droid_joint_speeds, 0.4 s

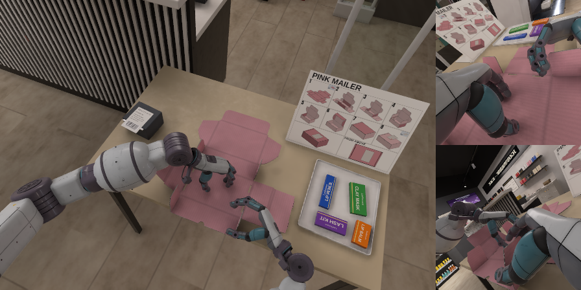R joints 28 18 7 99 97 -69 -4, 634 -158 58, -14 95 -29, 94 22 27, 67, tips 24 12 153, 30 99 155, 6 99 154. L joints 72 26 -55 93 60 -65 6, 737 -54 24, -11 -13 -99, -67 74 -2, 55, tips 21 -20 153, 30 -96 154, 6 -95 153. Torso joints 477. Base. Camera 290 -219 993, 52 20 -83, 40 -92 3

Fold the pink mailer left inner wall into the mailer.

[0.12, -0.06, 0.03, -0.02, -0.07, 0.10, 0.15, 0.57, -0.004, 0.006, 0.000, 0.000, 0.000, 0.000, 0.000, 0.000, 0.000, 0.01, 0.00, 0.00, 0.01, 0.00, 0.00, 0.00, 0.52, 0.000, 0.000, 0.000, 0.000, 0.000, 0.000, 0.001, -0.003, 0.004, -0.002, 0.000, 0.000, 0.000]
